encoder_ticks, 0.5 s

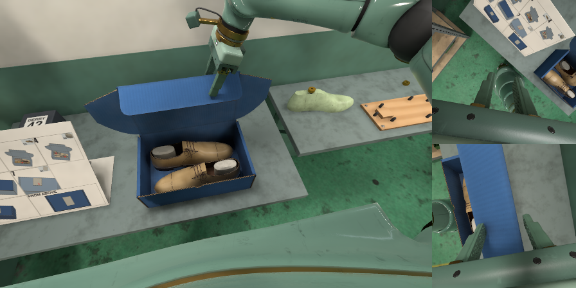R joints 91 30 -92 84 126 -84 -14, 510 -87 317, 0 35 -94, 100 -1 0, 62. L joints 50 128 -33 129 149 -97 -107, 234 456 482, 17 1 -99, 49 -87 8, 30. Torso joints 500. Base. Head -12 57. Camera 92 -14 673, 53 -11 -84, -20 -98 0
3083,2390,999,2999,3487,1087,1888,62,2615,3505,1676,3513,3745,941,828,30,500,0,0,2048,1916,2700

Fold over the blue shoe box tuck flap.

3140,2395,1013,3002,3551,1027,1919,60,2615,3505,1676,3514,3745,941,828,30,500,0,0,2048,1915,2699
